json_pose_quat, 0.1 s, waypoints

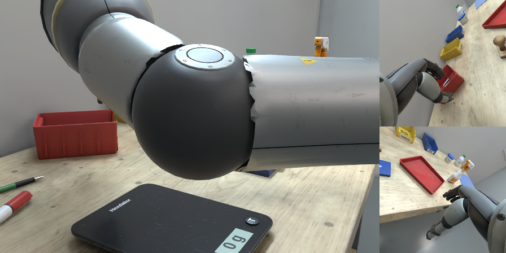R 534 24 171, 0 0 -100, 100 0 0, 81, tips 13 -10 103, 18 89 104, 3 89 105, -11 90 102, -24 88 86. L 634 583 151, 22 4 -97, -96 17 -22, 44, tips 13 -11 105, 18 -67 105, 3 -67 105, -10 -68 102, -23 -70 92. Camera -37 602 277, 93 -24 -28, -25 -97 1
{"right": {"position": [0.534, 0.024, 0.171], "rotation": [0.000, 0.707, 0.707, 0.000], "gripper": 0.081, "thumb": [0.013, -0.010, 0.103], "index": [0.018, 0.089, 0.104], "middle": [0.003, 0.089, 0.105], "ring": [-0.011, 0.090, 0.102], "little": [-0.024, 0.088, 0.086]}, "left": {"position": [0.634, 0.583, 0.151], "rotation": [0.099, -0.642, 0.758, -0.059], "gripper": 0.044, "thumb": [0.013, -0.011, 0.105], "index": [0.018, -0.067, 0.105], "middle": [0.003, -0.067, 0.105], "ring": [-0.010, -0.068, 0.102], "little": [-0.023, -0.070, 0.092]}}

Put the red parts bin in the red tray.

{"left": {"position": [0.659, 0.600, 0.146], "rotation": [0.112, -0.636, 0.760, -0.066], "little": [-0.024, -0.070, 0.092]}}
